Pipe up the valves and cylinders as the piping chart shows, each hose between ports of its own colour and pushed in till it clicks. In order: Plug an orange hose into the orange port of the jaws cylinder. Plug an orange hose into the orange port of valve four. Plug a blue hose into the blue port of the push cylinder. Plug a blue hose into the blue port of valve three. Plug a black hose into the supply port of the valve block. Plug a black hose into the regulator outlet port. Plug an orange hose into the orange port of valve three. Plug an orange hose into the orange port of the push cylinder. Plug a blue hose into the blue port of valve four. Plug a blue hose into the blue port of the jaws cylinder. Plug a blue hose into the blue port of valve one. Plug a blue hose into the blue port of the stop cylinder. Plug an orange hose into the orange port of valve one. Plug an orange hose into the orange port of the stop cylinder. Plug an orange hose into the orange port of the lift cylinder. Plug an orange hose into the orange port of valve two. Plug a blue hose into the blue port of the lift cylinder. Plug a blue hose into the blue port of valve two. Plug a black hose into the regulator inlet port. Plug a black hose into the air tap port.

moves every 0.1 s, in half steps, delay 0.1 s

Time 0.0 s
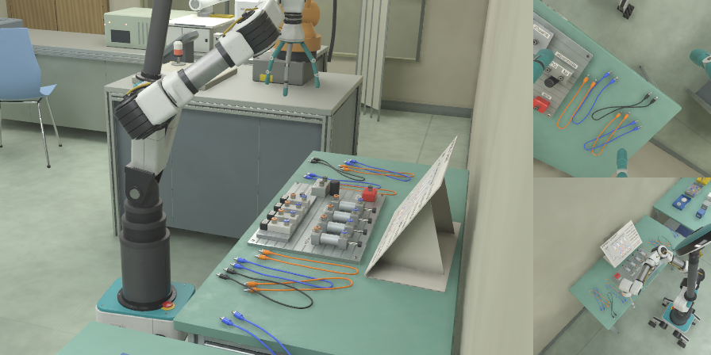C521 R522618773500600500519500598175t500404700i583548700m417548700e493562687

R498498501
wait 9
R497494502e508510501
R494482502e517518502
R492466503499500498500e519518505
R494452502e515508509
R495440504e508496514
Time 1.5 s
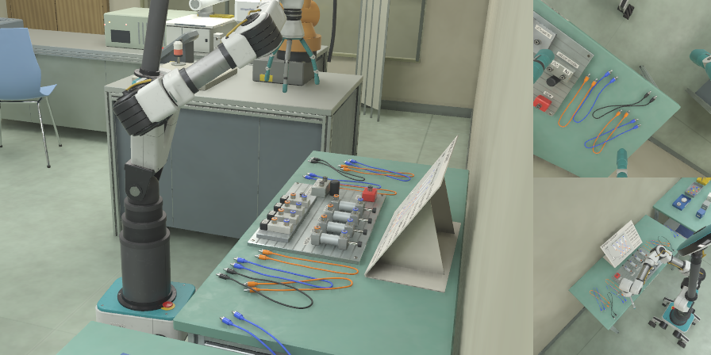C521 R521612773501600500519500598175t500404700i583548700m417548700e495564688

R497432502e502490516
R497434502e498482517
R498440501e496478514
R498448501e496476511
R500450503e496474511
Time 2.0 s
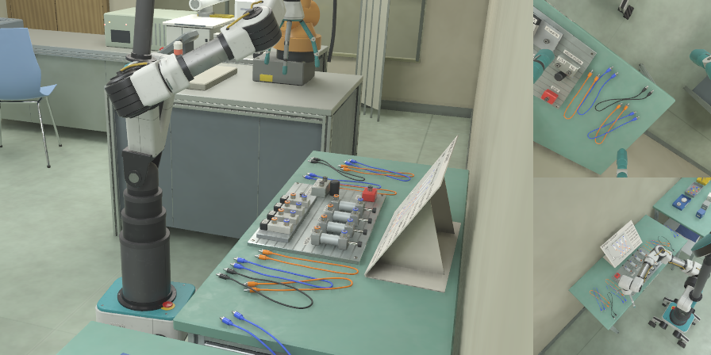C521 R521598773500600500519500598175t500404700i583548700m417548700e495559691

R500450503e496472511
R498448501e496472511
R500448500e496474511
R500454500e497478510
R501458502e499480511
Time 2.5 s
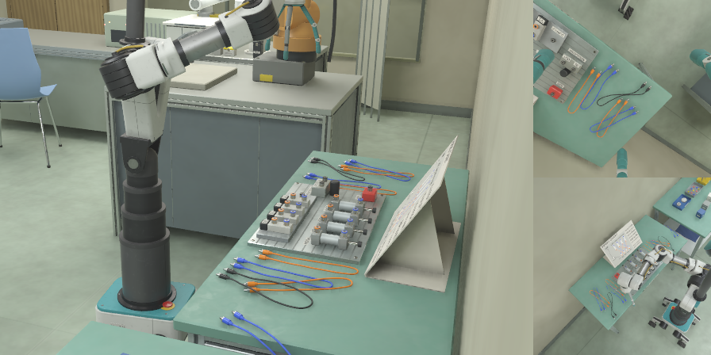C521 R521587773500600500519500598175t500404700i583548700m417548700e494553694

R501462502500500500500e501478507
R500472503e500478503
R498486501
hold
R500500500
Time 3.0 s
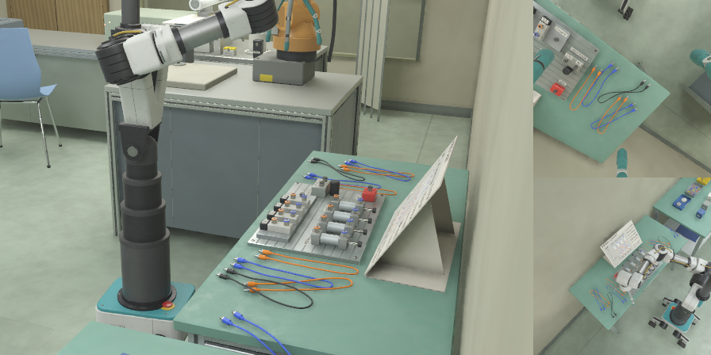C521 R521583773500600500519500598175t500404700i583548700m417548700e494549694

hold
R497496502500500500500
hold
B502499500
B511496500
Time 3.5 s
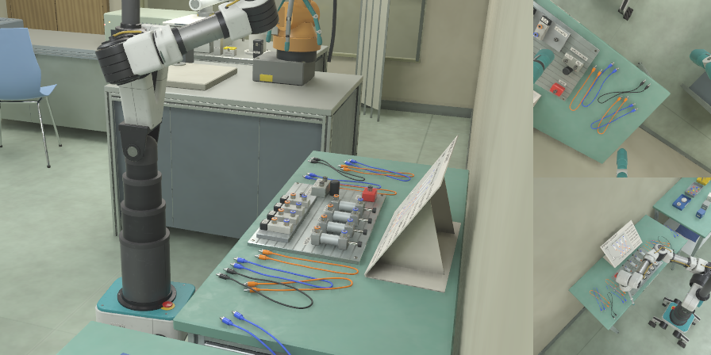C521 R522583773500600500519500598175t500404700i583548700m417548700e494549694

B521492500
B525490500
B519492500
hold
hold
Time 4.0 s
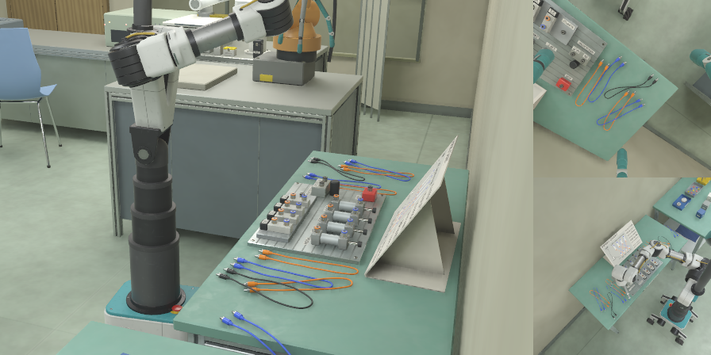C521 R531583766500600500519500598175t500404700i583548700m417548700e502549689

hold
hold
hold
hold
hold
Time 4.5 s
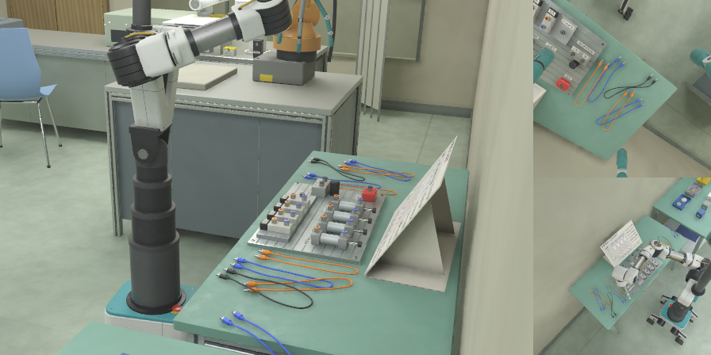C521 R530583768500600500519500598175t500404700i583548700m417548700e502549689

R493506475t500505500i496498500m504498500e501488466
R489514447500502500500t500510500i491495500m509495500e497474426
R482520412501508502500t500512500i490494500m510494500e490456383
R477524390501516504500t500511500i491494500m509494500e476446363
R475526377502526506500t500511500i491495500m509495500e461436357
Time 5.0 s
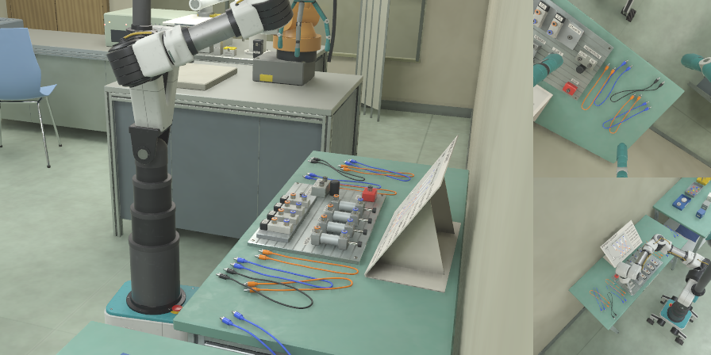C521 R528586755500600500523500597152t500418700i571541700m429541700e501542672

R475528375501532507500t500511500i490495500m510495500e455450362
R475528375502536509500t500511500i490495500m510495500e459476370
R475530377502536509500t500511500i490494500m509494500e466502379
R477530381500536510500t500511500i491494500m509494500e466518382
R477530381499534508500t500511500i490494500m510494500e462522387
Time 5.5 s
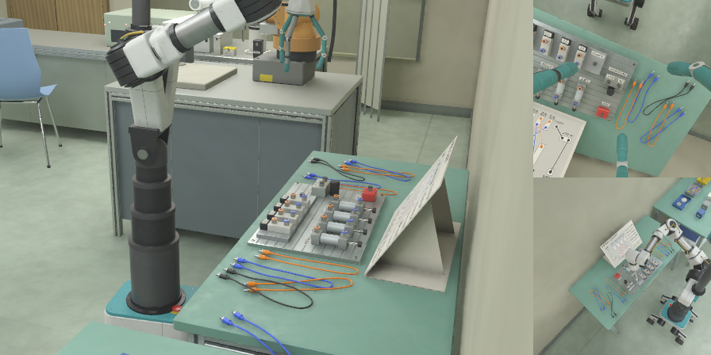C521 R523593726494600502548500588115t500437700i555532700m444532700e491537642

R477530381499534508500t500511500i490494500m510495500e459526393
R477530381497534510500t500511500i490494500m510495500e451528393
R476530379497534510500t500512500i490494500m510494500e445528398
R477530381497534510500t500512500i490494500m510494500e439526403
R477530381496536508500t500512500i490494500m510494500e435528408
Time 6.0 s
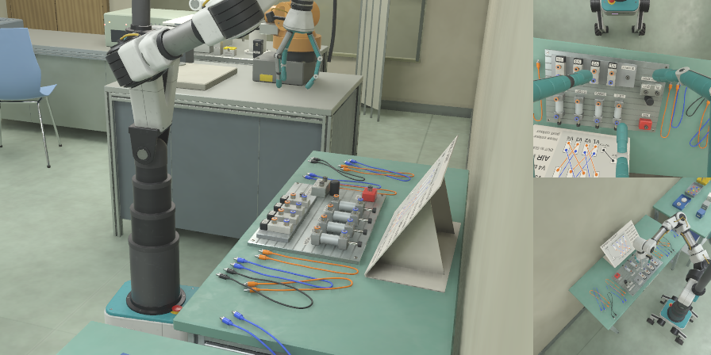C521 R518600698489599504569505572077t500457700i539522700m460523700e480543618

R476530382496536508500t500512500i489494500m511494500
R476530379496534508500t500512500i489494500m511494500
R476530379495534509500t500513500i489494500m511494500
R476530379495534509500t500513500i489494500m511494500
R477528381495534509500t500506500i489494500m511493500e425534437
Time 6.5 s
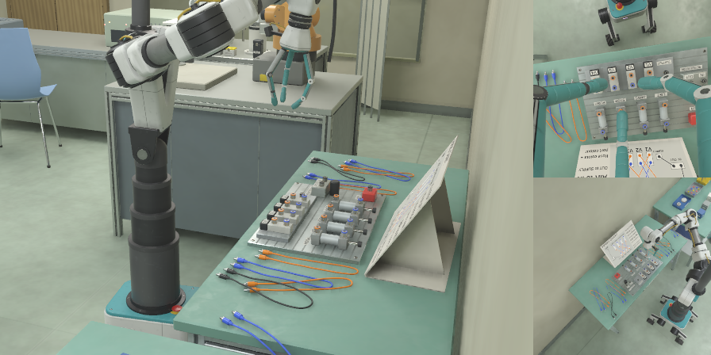C521 R513608671484598506586511550036t500478700i522513700m478513700e464551599

R477528381495534509500t500506500i495497500m505497500
R477528381495534509500t500502499
R477532381493534511500t500508498i492496497m507496497
R478536382493534511500t500501500i498499500m503498500
R479550389493534511500t500503499i495497498m505497498
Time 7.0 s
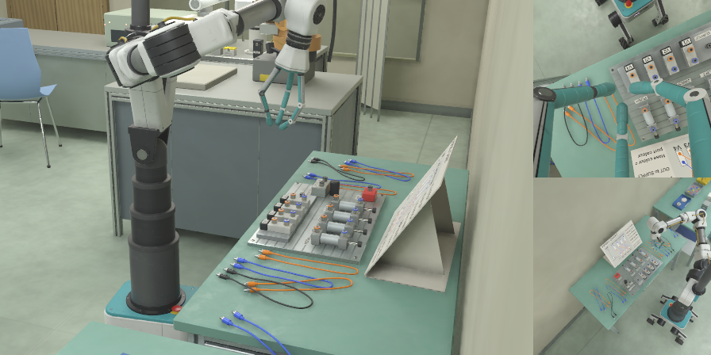C521 R508615643478597508595520525015t500486699i512507698m488507698e448559588

R480566401492534509500t500497501i502501501m498501501e444540471
R485590426492534509500t500498501i502501501e457538478
R490606452490534510500t500498501
R496620475490534510500
R498624491490534510500
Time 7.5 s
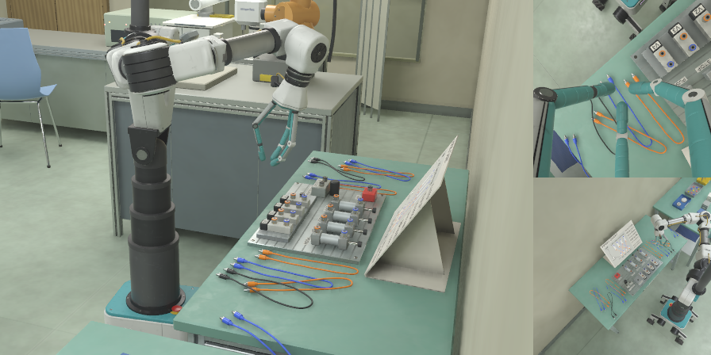C521 R505635627472596509596528498020t500484700i514508700m486508699e441568583

R499626498492534509500
R498626501491532507500e512536499
R500628503492528506500e517544502
R500628503494524505500
R497628502495514504500
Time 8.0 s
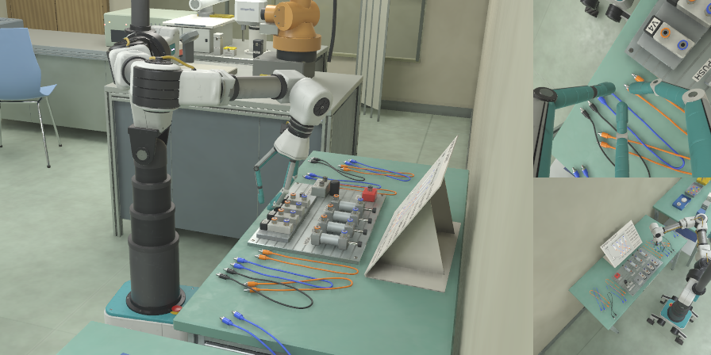C521 R504665627467594511590534474020t500484700i514508700m486508699e445577584

R498620501
R497600502499502498500
R498574504
R498542501
hold
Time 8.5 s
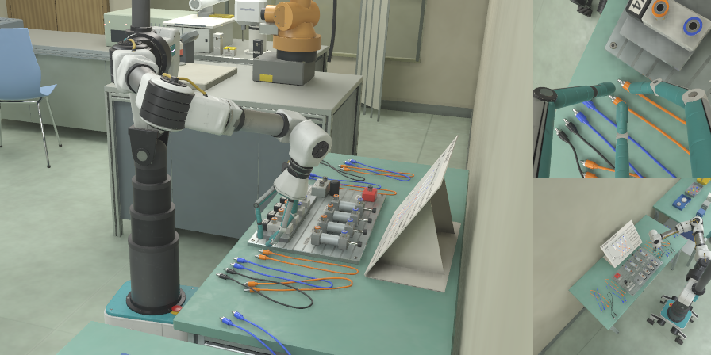C521 R504686627467594511589535471020t500484700i514508700m486508699e449586585

hold
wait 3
R498496504
R498494507
hold
hold
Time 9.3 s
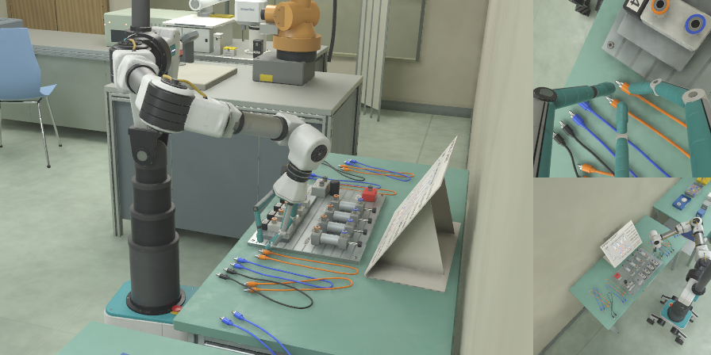C521 R504686627468594511589534471020t500484700i514508700m486508699e449586585

hold
R503510500500498500500t500502500i498499500m501499500
R506522501500496500500t500504499i496497499m504498499
R506526501t500505498i494496498m505497498
R502522503t500500501i501500500m501500500e509504505
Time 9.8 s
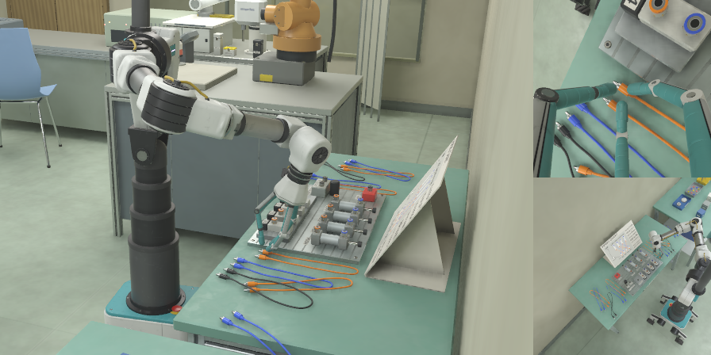C521 R505689627467594510590535472012t500488698i510506699m489506698e450587586

R498516504t500498501i502501501
R495510504i503502501
R492508503
R492506503
R491506505
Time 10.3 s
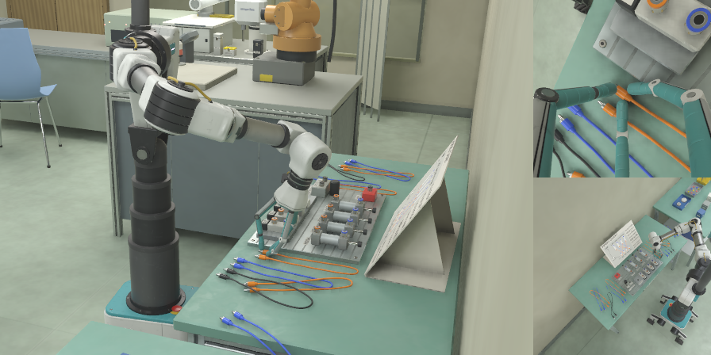C521 R505692627467594510590534473015t500486699i512507699m488507699e451587586

R491506505
R491506505
R490506503t500501501i498499500m499500501
R488506504t500499500i496498500
Rt500499500
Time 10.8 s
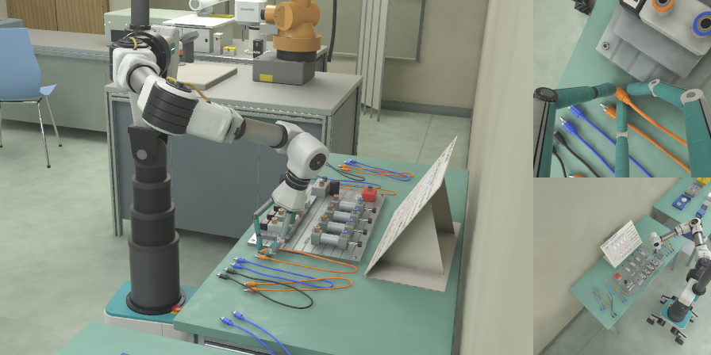C521 R503692627467594510590534473014t500486699i511506699m488507699e450587586

R491506505i496498500m499501500
R492504503t500502500i497498499m504498499
R492498503t500504499i497498499m505498499
R494486502
R495468504m504497499
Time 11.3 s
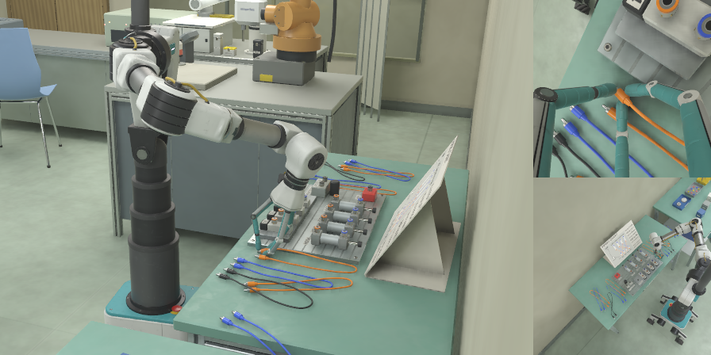C521 R503692628467594510590534472013t500486699i509505699m489507699e449587585

R497452502i496498498
R497460502
R498478501
hold
hold
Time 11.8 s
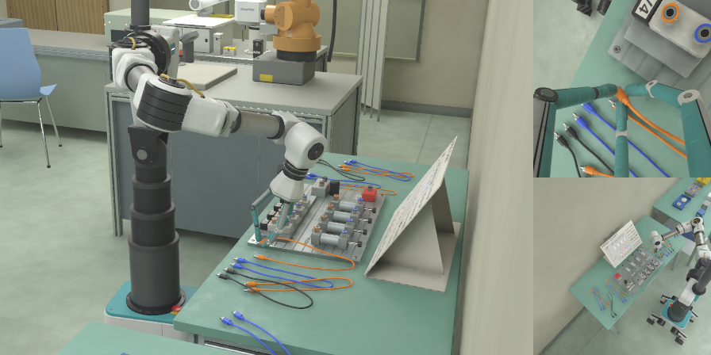C521 R502686628467594510590534472011t500487698i509505699m489506699e447585584

hold
R507472512
R519446524499500498500
R531416539496500488500e507470502
R540402550490500477500e504462502
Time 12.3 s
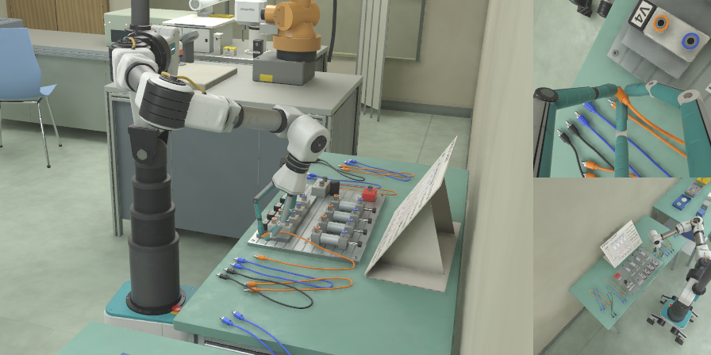C521 R506678631469595509591532472011t500487698i509505699m489506699e449583585

R552408566488500469500e512464506
R563428580487500464500e528470513
R575458591487500464500
R581478597487500461500
R582490601487500461500
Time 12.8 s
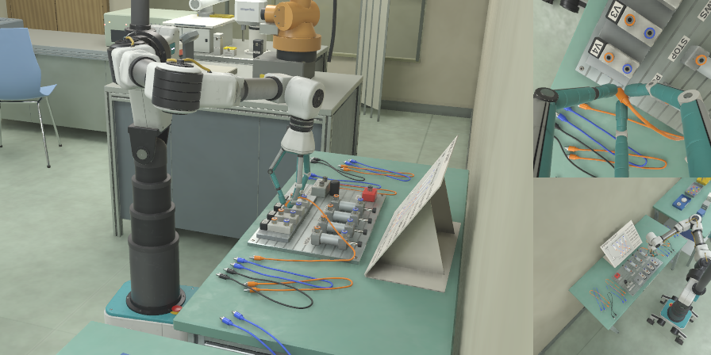C521 R522665647495600499595505470011t500487698i509505699m489506699e457576589

R582496601487500461500i497499499
R582498601487500461500i496499499m505497498e577508549
R584500600487500461500t500503500i495498499m506497498e581510558
R584508600490498467500t500503499e581514564
R580518592494498477500i496498499m505497498e576520567
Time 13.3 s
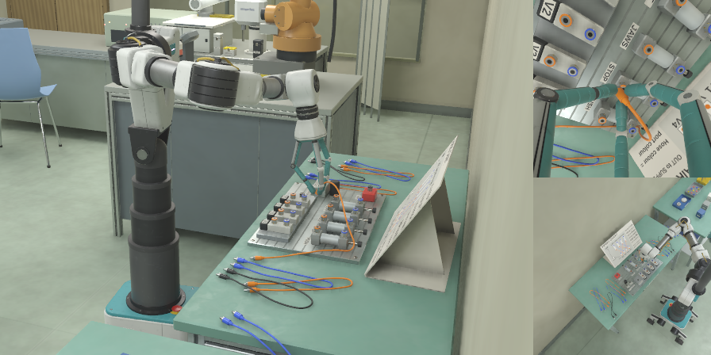C521 R543665669523597490593475471011t500487699i509505699m489505699e476578602

R556534565497500487500t500502499i497499498m504498498
R527542535m505497498
R507534512i495498499m506497498
R500514503t500501500i497499499m505498498
R498502501500498497500
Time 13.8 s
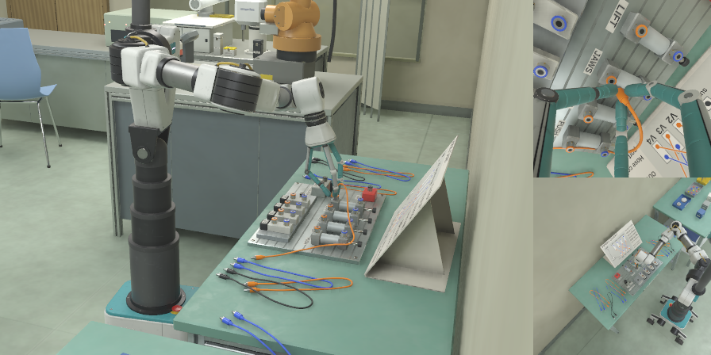C521 R551672677528595488591470472011t500487698i509505699m489505699e484583609

hold
Ri497499499
hold
R497506500m504499499
R496514498
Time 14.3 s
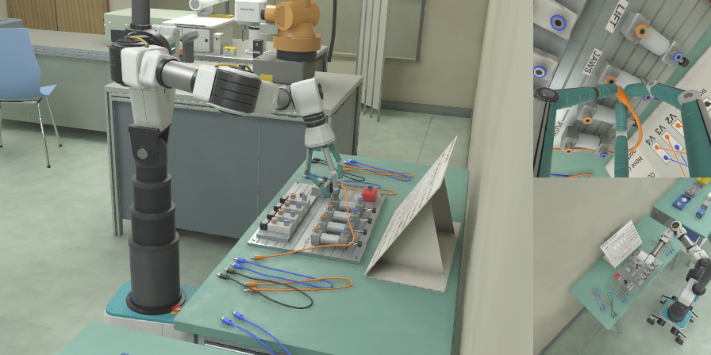C521 R551672677529595489591469472011t500487699i509505699m489505699e483583609

R496518498
R497516500
hold
hold
Rm504498498
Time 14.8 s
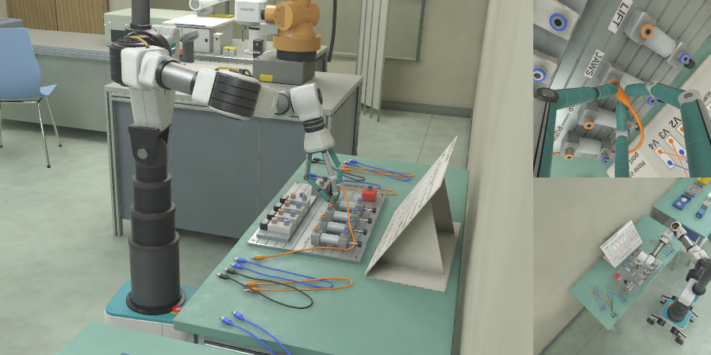C521 R551675676529595489591469472011t500487699i509505699m489506699e483585609

hold
hold
R501500502502500506500
R501498502504500515500
R501498502509500524500
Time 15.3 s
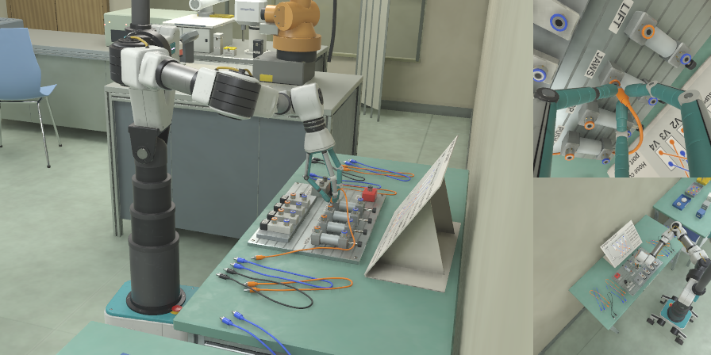C521 R551675676525596490592473472011t500487698i509505699m489506699e483585609

R502496503512500531500
R502498503514500534500
R505498503514500534500i496498499m504498499e518492519
R502498503510500525500
hold
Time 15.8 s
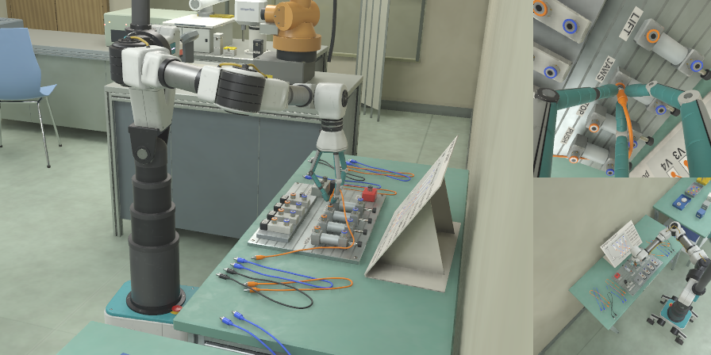C521 R550676677502600499596498471010t500488698i508505699m489505698e487583613

Rt500501500
R497498502i497498499
hold
Rm505498499
hold
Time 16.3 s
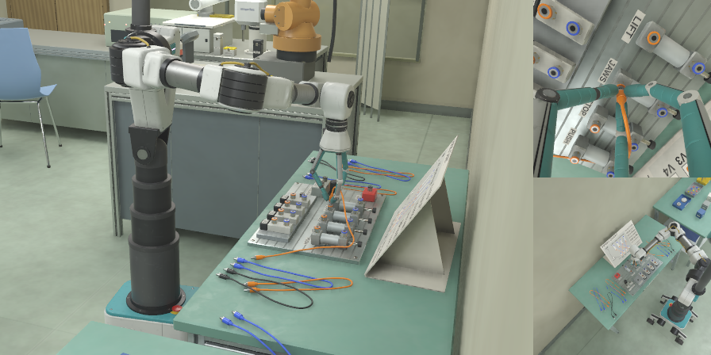C521 R550675677500600500596500471010t500488699i508505699m489505698e487583613

R497498502499500498500t500505498i492495497m509495497
R494498505495500494500t500510496i485492494m515492494
R492502506494500492500t500512496i483491493m517491493
R494508505m517491493
R495512504t500513496i482489492m520489492
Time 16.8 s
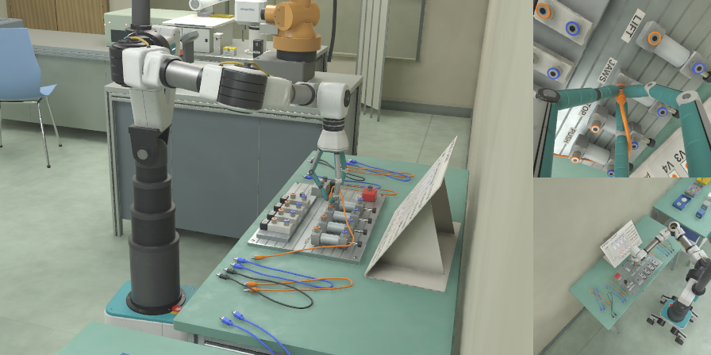C521 R550676677504600497595496471007t500490698i507505698m490505698e487583613

Rt500514494i479487490m522488490
Rt500516494i477486489m525486489
hold
Rt500516494
hold
R497506502500500500500
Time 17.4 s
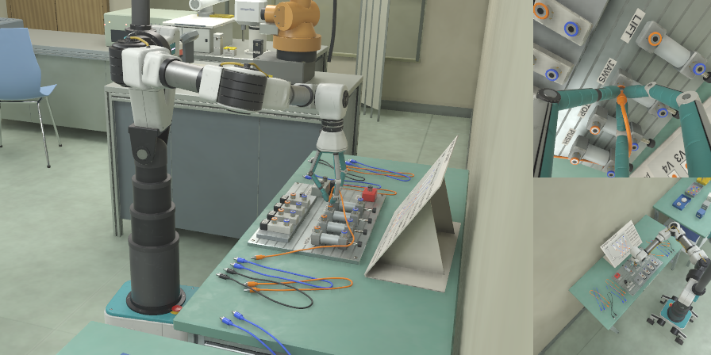C521 R550676677504600497595495471006t500491697i507505698m490505698e487583613

R495506504499500496500
R495508504
R496514501
R496518501
R496522501
